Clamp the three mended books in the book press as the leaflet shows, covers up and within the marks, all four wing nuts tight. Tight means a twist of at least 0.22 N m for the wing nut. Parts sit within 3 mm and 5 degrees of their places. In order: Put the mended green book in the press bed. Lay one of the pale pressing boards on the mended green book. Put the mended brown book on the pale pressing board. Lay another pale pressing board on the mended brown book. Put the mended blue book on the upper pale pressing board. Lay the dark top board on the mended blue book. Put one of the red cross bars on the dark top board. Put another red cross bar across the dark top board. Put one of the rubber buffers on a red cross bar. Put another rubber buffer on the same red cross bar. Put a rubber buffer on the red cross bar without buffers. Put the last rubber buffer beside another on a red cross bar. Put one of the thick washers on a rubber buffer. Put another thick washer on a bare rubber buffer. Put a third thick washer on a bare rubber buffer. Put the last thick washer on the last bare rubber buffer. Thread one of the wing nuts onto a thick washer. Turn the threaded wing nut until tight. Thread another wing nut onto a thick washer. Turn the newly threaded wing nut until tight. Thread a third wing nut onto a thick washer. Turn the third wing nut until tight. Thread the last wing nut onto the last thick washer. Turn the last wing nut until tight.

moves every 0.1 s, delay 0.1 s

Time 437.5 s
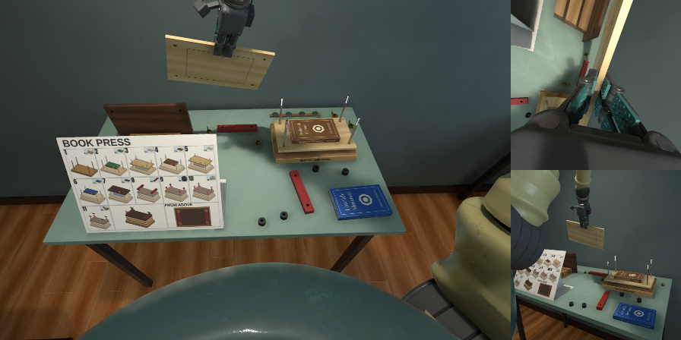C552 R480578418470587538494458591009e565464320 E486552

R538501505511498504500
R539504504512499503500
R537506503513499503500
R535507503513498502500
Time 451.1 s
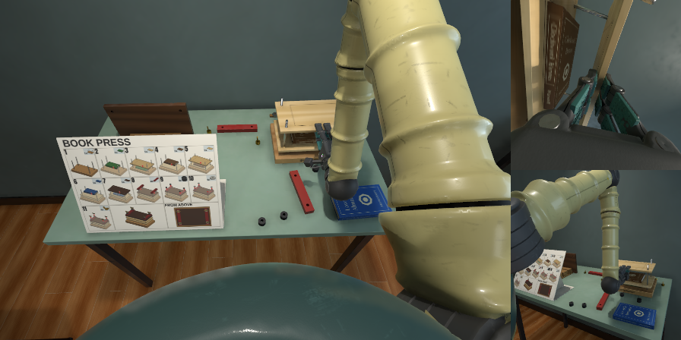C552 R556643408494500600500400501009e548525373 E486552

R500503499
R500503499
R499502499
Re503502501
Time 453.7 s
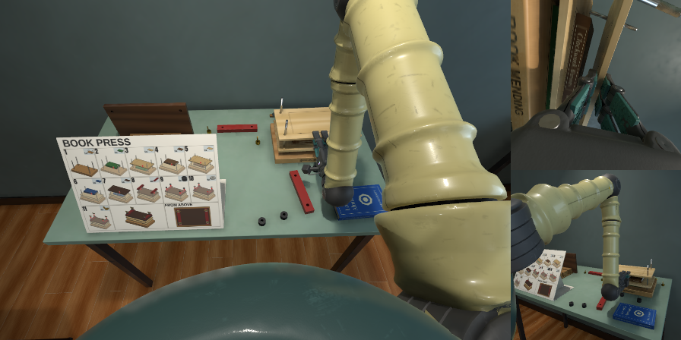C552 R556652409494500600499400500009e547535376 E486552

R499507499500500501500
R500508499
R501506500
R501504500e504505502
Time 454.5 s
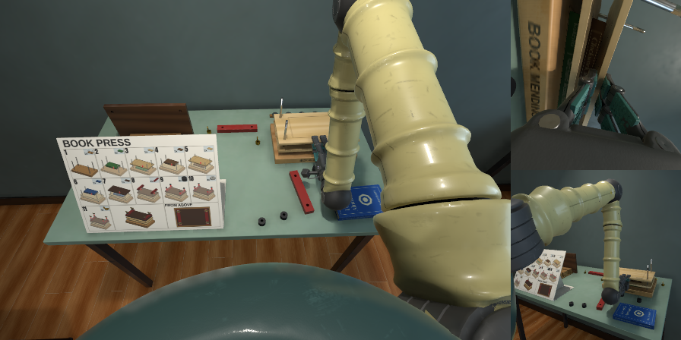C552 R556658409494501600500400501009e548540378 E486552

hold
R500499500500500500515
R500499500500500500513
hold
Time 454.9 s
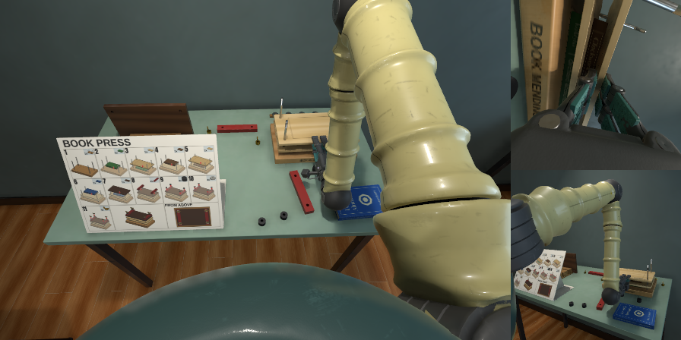C552 R556658409494502600500400502015e548540378 E486552

hold
hold
hold
R500500494
R501500488
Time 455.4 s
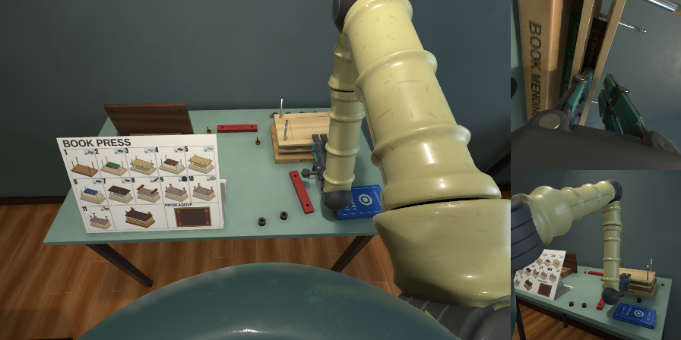C552 R556658409494501600500400501022e549540378 E486552

R501500484
R501499484
R500498485499500500500
R500497488498500500500
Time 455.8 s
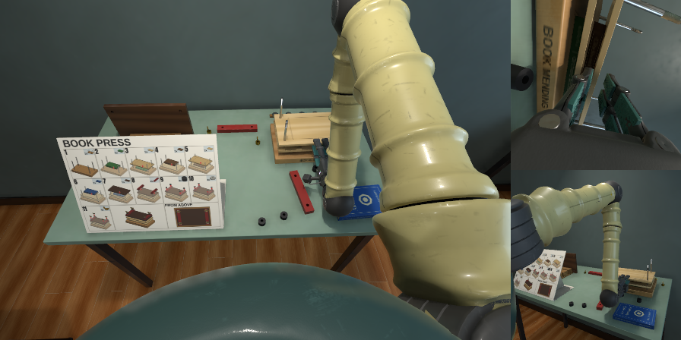C552 R557658402494501600500400501022e548542378 E486552

R500497493
hold
hold
R500500500
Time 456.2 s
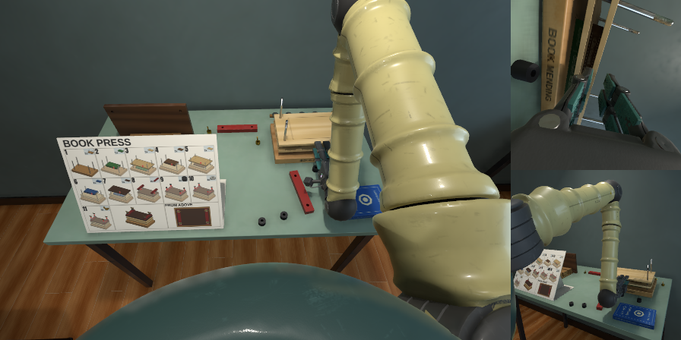C552 R557657399494503600500400503022e548541378 E486552

R500499499500500500504
R502499498496500499500
R504498497492500499512e502482495
R505496494489500499500e502473492
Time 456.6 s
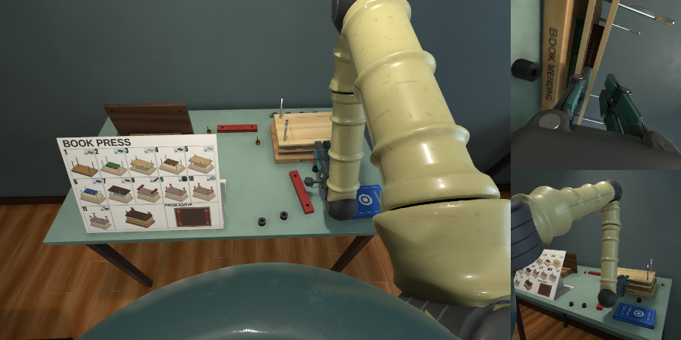C552 R557657399494506600500400506026e548539377 E486552

R507496491486500499506e500467489
R508498490484500499500e498464487
R509499490483500499506e498464486
R510500489483501499500e498465485
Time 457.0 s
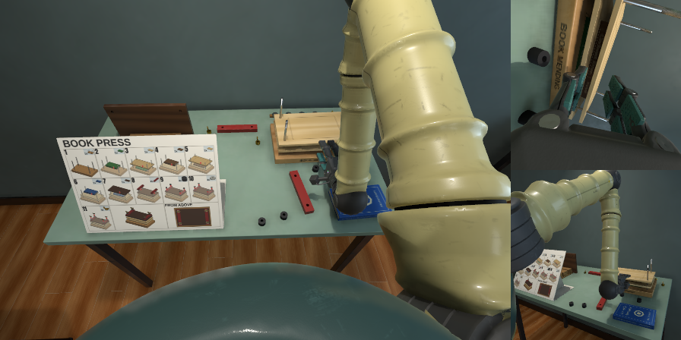C552 R560656396494525597498403525040e548527373 E486552

R511500489484501499506e498467484
R511501489484500498500e498469484
R511502488483500499506
R511501488483500499500
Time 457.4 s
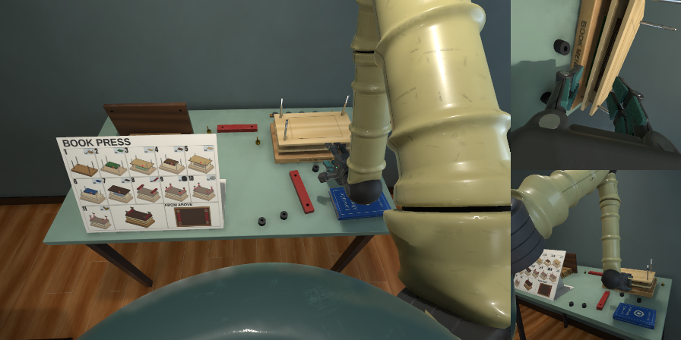C552 R565656391495548588497412548053e548513367 E486552

R511500488484500499507
R510501488484500499500
R510502487483500499507
R510503486483500498500
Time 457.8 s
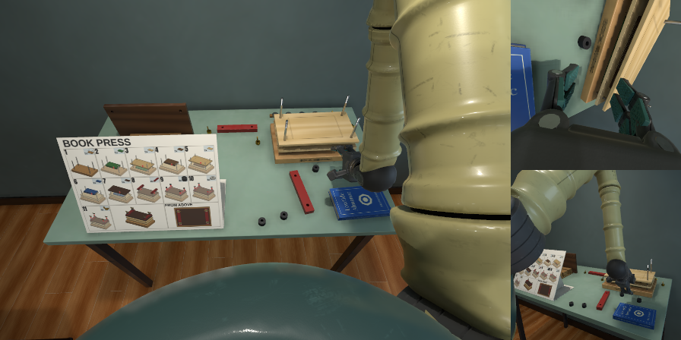C552 R570657385495568573496427568066e548501360 E486552

R511503485484500498508
R510504484484499499500e515482487
R511504483484499499508e520483487
R511504482484499499500e520485487
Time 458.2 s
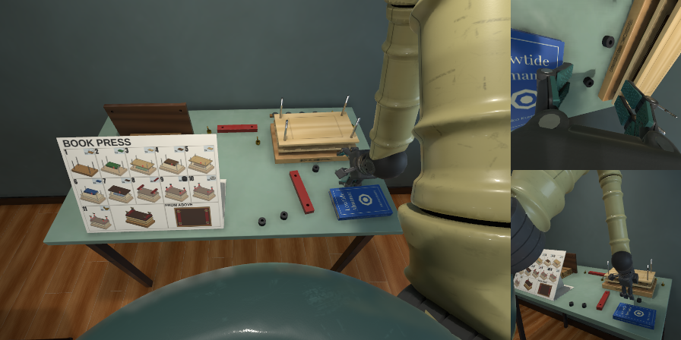C552 R575659378497584554494445584082e552493354 E486552

R510504482483499498508e523486487
R509504484483499498500e528488488
R509504484484499499508
R509506483484499499500
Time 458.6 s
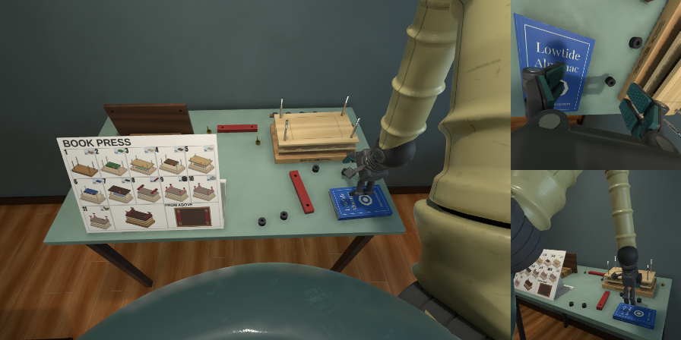C552 R580661371498595532492468594098e562487349 E486552

R508507483484500499507
R507510484484500499500
R506512486484500498500
R505516489487500498500
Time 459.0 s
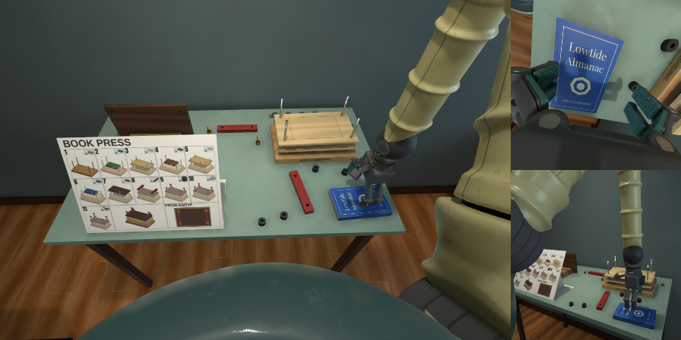C552 R584664363499600509490491599112e579487345 E486552

R503519493491500499500
R501518497
R500514499499500500500
R500507500
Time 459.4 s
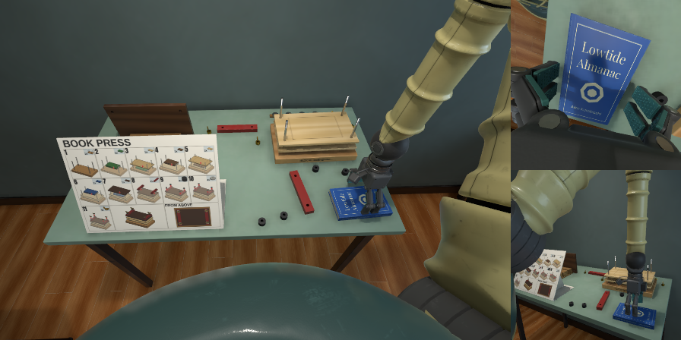C552 R585672360501600494490506599112e586494349 E486552

R499502500
hold
hold
hold
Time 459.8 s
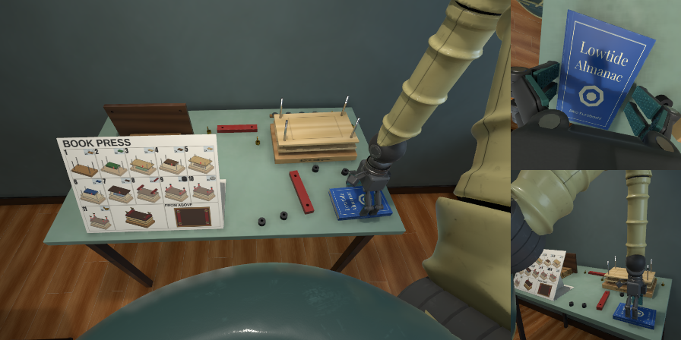C552 R585674360501600494490506599112e585496351 E486552

R501503500
R502506500500499501500
R501507499
R501505498
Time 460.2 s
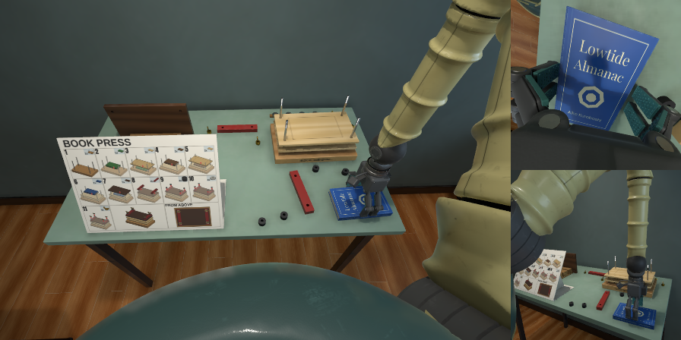C552 R586675360500600494490506599112e586498352 E486552

R500502498
R499500497
hold
R500500499
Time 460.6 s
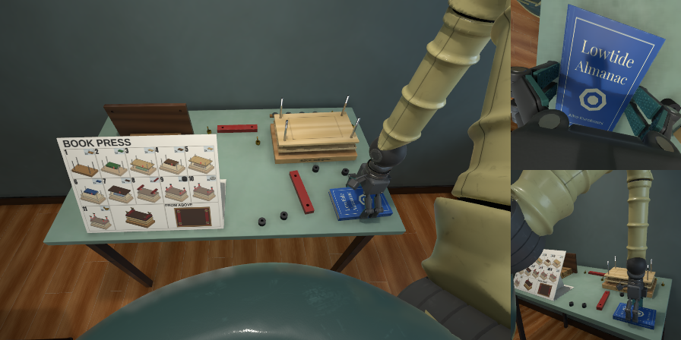C552 R586677359501600494489506599112e586499353 E486552

hold
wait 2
R500500500501500500500
R500501500503500500500
R500502500504500500500
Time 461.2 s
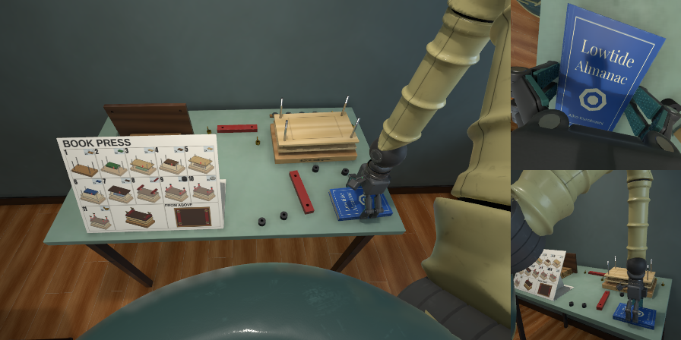C552 R586677359500600495489505599112e585499353 E486552

R500503500504500500500
R500504500
R500506500
hold
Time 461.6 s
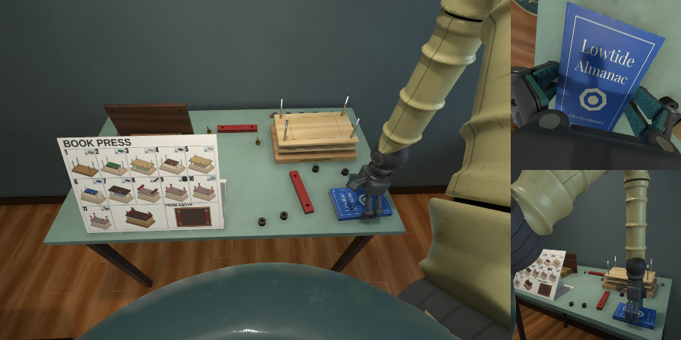C551 R586677359501600498489502599112e582499354 E486552

hold
hold
hold
hold
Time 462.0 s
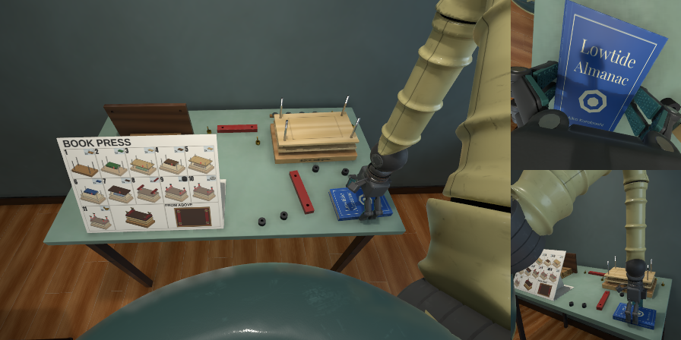C552 R586678359500600499489501599112e581500355 E486552

R500501500501500500493
hold
R500501500500500500500
hold
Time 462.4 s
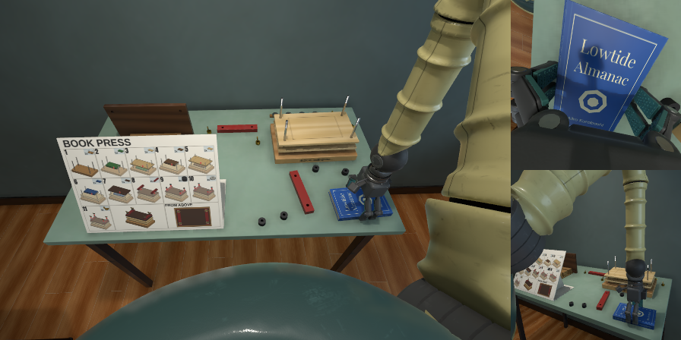C552 R586678359500600500489500599112e580500356 E486552

R500496500
R499487499
R496477501500500500504
R492470504
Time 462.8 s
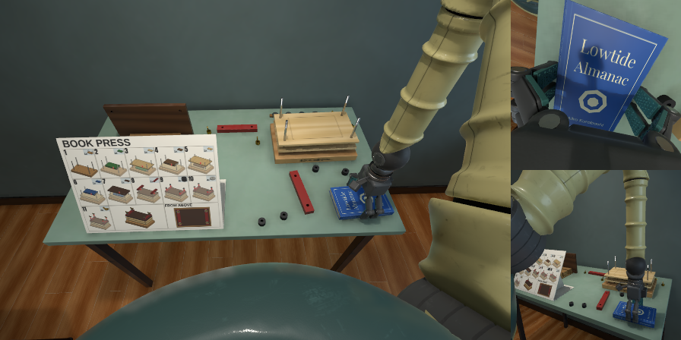C552 R586675358500600500489500599112e581498353 E486552

R485471509500501500500
R479476516
R476480520500501500500
R475480521500501500500
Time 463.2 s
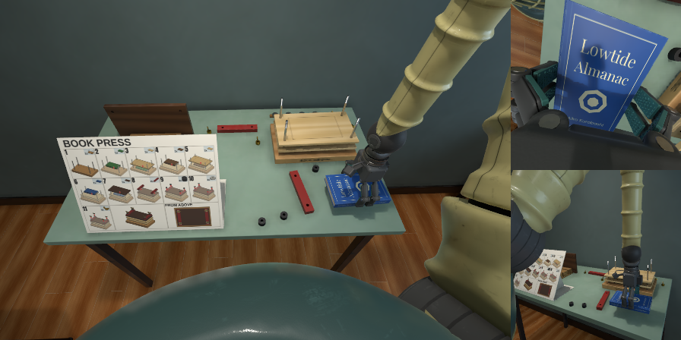C552 R579663364501600500491500600112e581487345 E486552

R475479520500501500500
R475479521500501500500
R475481522500501500500
R475482523500502501500
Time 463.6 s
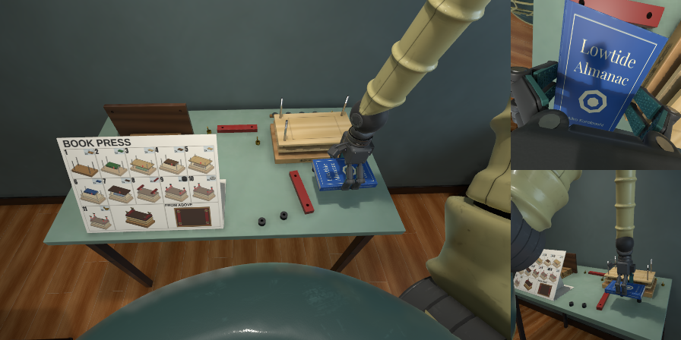C552 R568654373501600500492500600112e579482341 E486552

R480485524
R485488527
R489492531
R493497535
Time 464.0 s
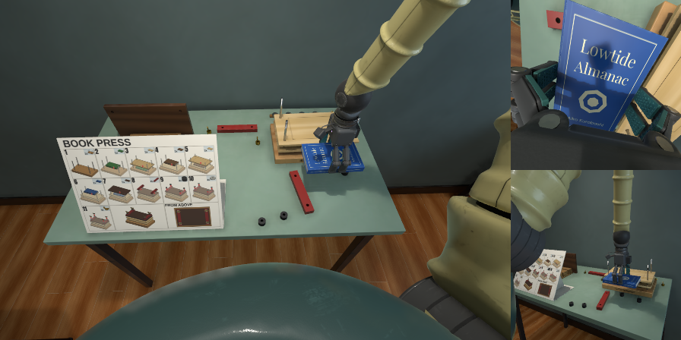C552 R560648385500600500494500600112e578481339 E486552

R495500537
R497501539501500500500
R497501538
R495501537
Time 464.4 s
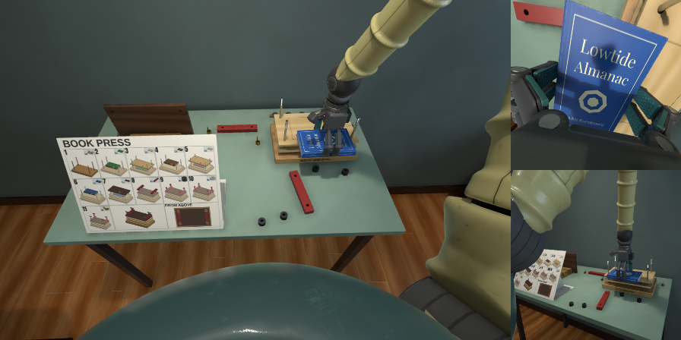C552 R558649401500600499494501600112e581487344 E486552

R495501536
R495500536
R496502534
R496505530
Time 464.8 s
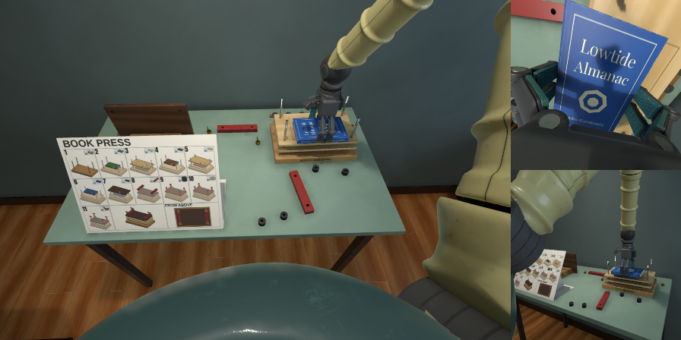C552 R556650418500600499494501600112e581494350 E486552

R498506524
R499506517
R500504509
hold
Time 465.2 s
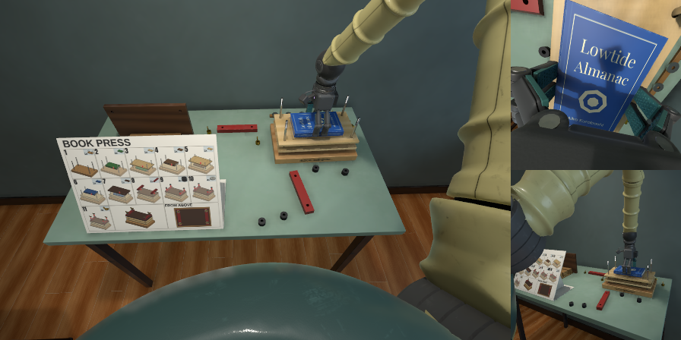C552 R555653427500600500494500600112e581501356 E486552

R499498500
hold
hold
R500499500
hold
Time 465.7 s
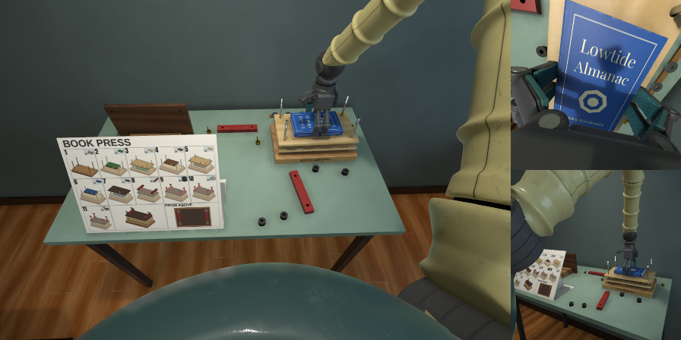C552 R555653428500600500494500600112e581502356 E486552

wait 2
R499501500
R498504500
R498504500
R499502500
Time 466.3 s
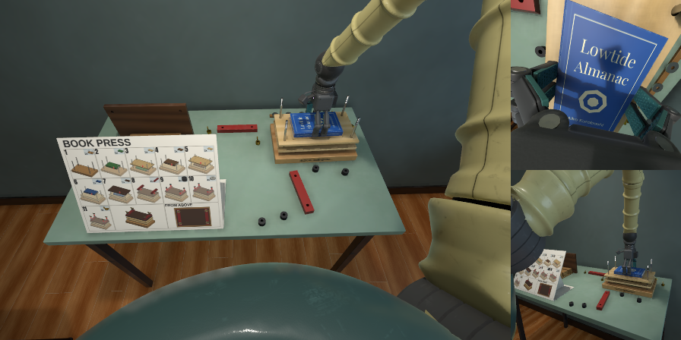C552 R555654428500600500494500600112e580502357 E486552

R500500500
R500500500500500500514
hold
hold
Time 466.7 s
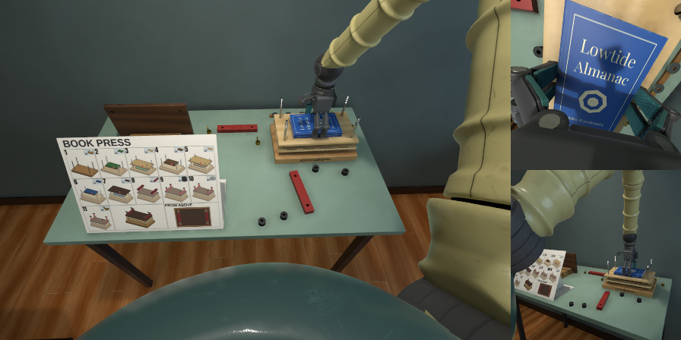C552 R555655428500600500494500600112e580503358 E486552

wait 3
R499499500
R500498500
R500497500
R500497500
R499497500
hold
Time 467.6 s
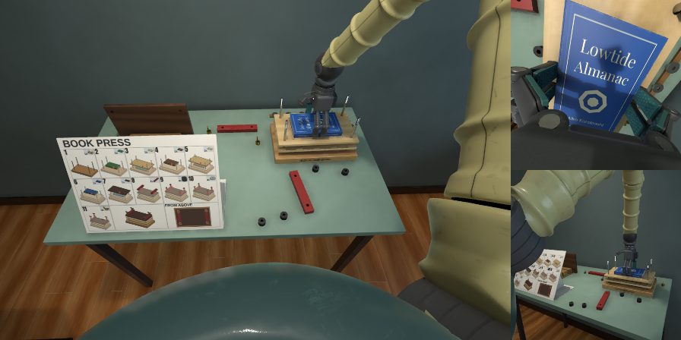C552 R555655428500600500494500600112e580503357 E486552

hold
hold
R500499500500500502500
R500499500500500504500
R500498499500500507500
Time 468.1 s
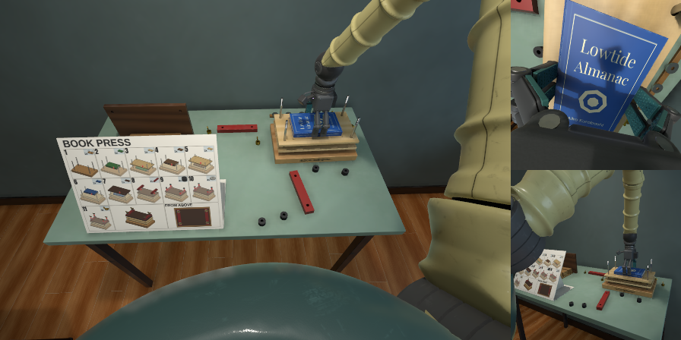C552 R555654429499600500494500600112e582503357 E486552

R500497499500500510500
R500498498499500511500
R500500499499501511500
R499501500500501509500
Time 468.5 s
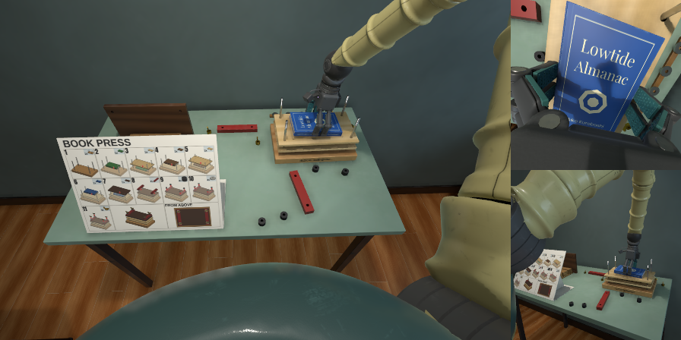C552 R555654429487599499493500600112e595507355 E486552

R499500500500500506500
R499500500
R499500500500500500500
R500500500500500497500
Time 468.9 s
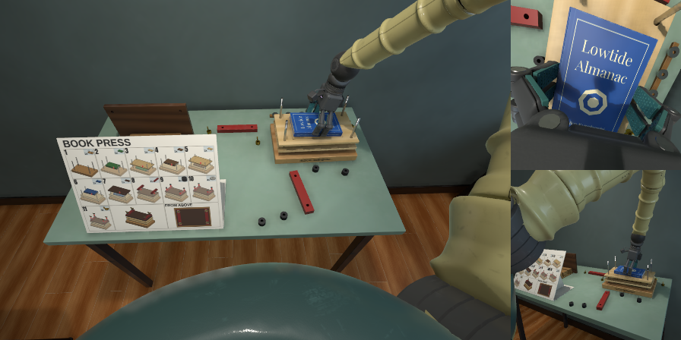C552 R555654429478598499494500600112e604511354 E486552

R499499500500500494500
R499498499501500492500
R499498499501500490500
R499498499501500489500
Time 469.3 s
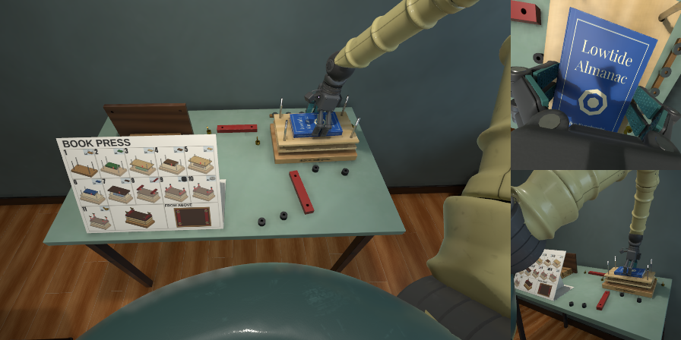C552 R555654429486599499494500600112e596508355 E486552

R500499499500500488500
R500499499500500487500
R499500499501500487500
R499499499501500488500
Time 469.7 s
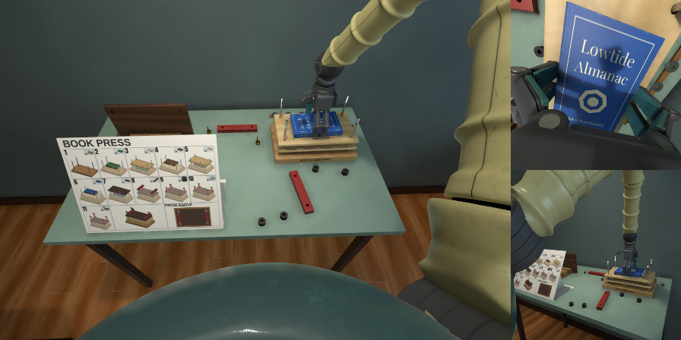C552 R555654428503600500494500600112e577502357 E486552

R500499500500500489500
R501499500500500490500
R500499500501499492500
R500499500500500494500
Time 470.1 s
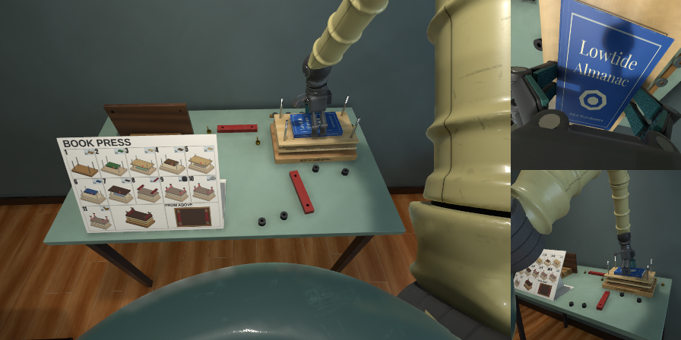C552 R555654428518598501495500600112e560500359 E486552

R499499500500500496500
hold
R499500499500500501500
R499500499500500504500
